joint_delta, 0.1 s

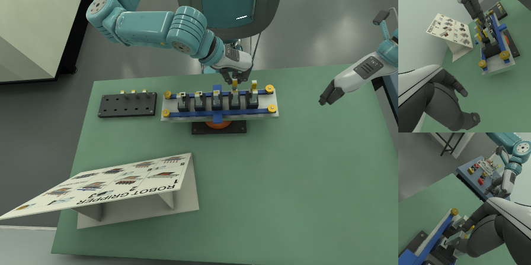R joints 94 22 -73 87 100 -71 -28, 504 7 193, 0 0 -100, -1 100 0, 3, tips 16 33 124, 17 57 126, 7 45 63. L joints 101 58 -87 89 109 -62 -33, 560 264 173, 0 0 -100, -50 86 0, 24, tips 16 -20 124, 15 -74 125, 6 -44 74. Torso joints 247. Base. Camera 850 -27 678, -36 -13 -92, -2 99 -13

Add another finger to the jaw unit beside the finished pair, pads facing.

R499501499503498502502498t501510497i501490496m500500500 L500500500500500500500501t500500500i499500500m500500500 B500500500
